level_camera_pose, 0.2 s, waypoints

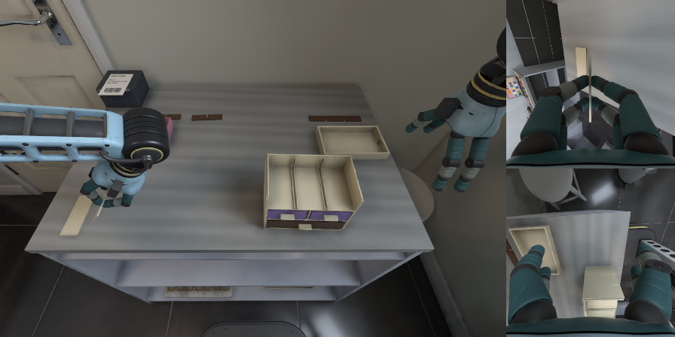R 344 350 300, 0 100 0, -5 0 -100, 112, tips 19 -71 129, 19 71 129, -19 71 129, -19 -71 129. L -307 435 262, -64 77 0, 77 64 0, 0, tips 18 6 131, 19 -8 131, -19 -7 131, -19 6 131. Base. Head 0 53. Camera 528, 0 80 60, 100 0 0
R586587325500600500495500400112t500500500i500500500m500500500r500500500 L423609315436577500577564500000t500500500i500500500m500500500r500500500 B500500500 E500500

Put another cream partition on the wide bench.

Ri500501499 L418611315430571500571570500000t500489495i500519490m500518490r500483491
